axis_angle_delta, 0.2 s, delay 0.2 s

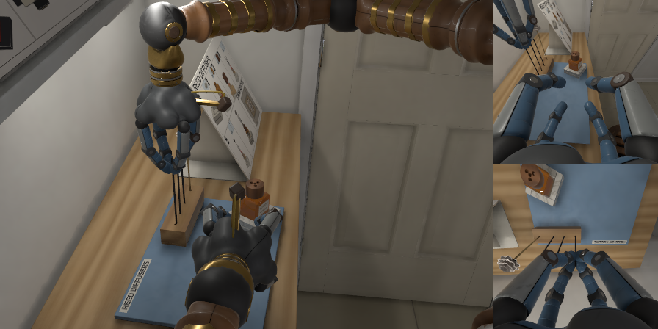R 704 -195 213, 0 0 -100, 58 82 0, 0, tips 0 -10 179, 10 -1 179, 0 9 179, -9 -1 180. L 503 -59 186, 21 -89 -41, -62 -44 65, 60, tips 0 40 179, 40 0 179, 0 -40 179, -40 0 179. Camera 269 619 787, 27 -80 -53, -94 -33 2

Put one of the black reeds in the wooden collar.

right position: 0.0 0.0 0.8; rotation: -0.83 0.56 -0.06 0.1; gripper: 0.0; thumb: 0.0 0.3 -0.2; index: -0.7 0.0 -0.4; middle: 0.0 -0.5 -0.3; ring: 0.7 0.0 -0.4
left position: 0.0 0.0 0.0; rotation: 0.99 -0.02 -0.10 0.1; gripper: 6.0; thumb: 0.0 0.0 0.0; index: 0.0 0.0 0.0; middle: 0.0 0.0 0.0; ring: 0.0 0.0 0.0
